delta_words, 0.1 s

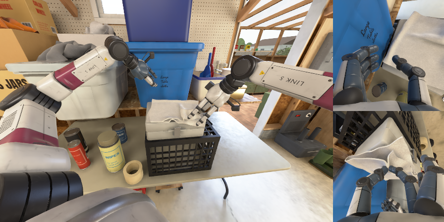R 158 236 461, -39 81 44, -51 21 -84, 0, tips 0 -10 145, 23 78 145, 0 7 148, -23 80 144. L -69 145 601, 49 67 56, 39 40 -83, 31, tips 0 18 145, 23 -31 146, 0 -31 147, -23 -31 146. Head 38 28. Camera 1420, 0 47 88, 100 0 0

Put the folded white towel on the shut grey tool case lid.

R right 7 up 16 near 6 tipaway 0t500527483i500500500m500458469r500498501 L right 0 open 1t500500500i500499500m500500500r500499500
